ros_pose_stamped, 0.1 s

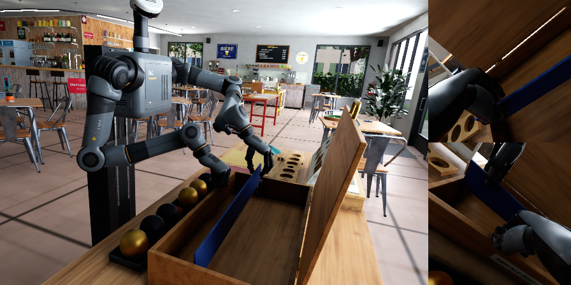R 442 -155 87, 2 2 -100, 99 -12 1, 0, tips 37 65 101, 25 43 64, 6 40 65, -13 37 60. L 562 -66 144, 0 0 -100, -99 12 0, 21, tips 17 -29 124, 25 -66 125, 6 -66 125, -14 -66 121. Base. Camera 658 -1013 495, -26 93 -26, 96 29 6
right_pose: {position: {x: 0.4423, y: -0.1548, z: 0.0872}, orientation: {x: -0.750, y: -0.662, z: -0.012, w: 0.001}}
right_gripper: {position: 0.0000}
right_thumb: {thumb_x: 0.0368, thumb_y: 0.0652, thumb_z: 0.1012}
right_index: {index_x: 0.0249, index_y: 0.0435, index_z: 0.0635}
right_middle: {middle_x: 0.0056, middle_y: 0.0404, middle_z: 0.0645}
right_ring: {ring_x: -0.0130, ring_y: 0.0375, ring_z: 0.0596}
left_pose: {position: {x: 0.5622, y: -0.0656, z: 0.1438}, orientation: {x: -0.664, y: 0.748, z: -0.001, w: 0.002}}
left_gripper: {position: 0.0206}
left_thumb: {thumb_x: 0.0167, thumb_y: -0.0286, thumb_z: 0.1236}
left_index: {index_x: 0.0252, index_y: -0.0660, index_z: 0.1249}
left_middle: {middle_x: 0.0056, middle_y: -0.0655, middle_z: 0.1247}
left_ring: {ring_x: -0.0143, ring_y: -0.0659, ring_z: 0.1210}
base: {forward: 0.0000, left: 0.0000, turn_left: 0.000}

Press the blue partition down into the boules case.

right_pose: {position: {x: 0.4419, y: -0.1564, z: 0.0747}, orientation: {x: -0.749, y: -0.662, z: -0.001, w: 0.002}}
right_thumb: {thumb_x: 0.0349, thumb_y: 0.0657, thumb_z: 0.1023}
right_index: {index_x: 0.0249, index_y: 0.0421, index_z: 0.0641}
right_middle: {middle_x: 0.0056, middle_y: 0.0399, middle_z: 0.0645}
right_ring: {ring_x: -0.0128, ring_y: 0.0375, ring_z: 0.0595}
left_pose: {position: {x: 0.5464, y: -0.0627, z: 0.1417}, orientation: {x: -0.664, y: 0.747, z: 0.001, w: 0.001}}
left_gripper: {position: 0.0192}
left_thumb: {thumb_x: 0.0170, thumb_y: -0.0288, thumb_z: 0.1236}
left_index: {index_x: 0.0254, index_y: -0.0645, index_z: 0.1242}
left_middle: {middle_x: 0.0056, middle_y: -0.0645, middle_z: 0.1245}
left_ring: {ring_x: -0.0144, ring_y: -0.0658, ring_z: 0.1214}
base: {forward: -0.0001, left: 0.0000, turn_left: 0.000}
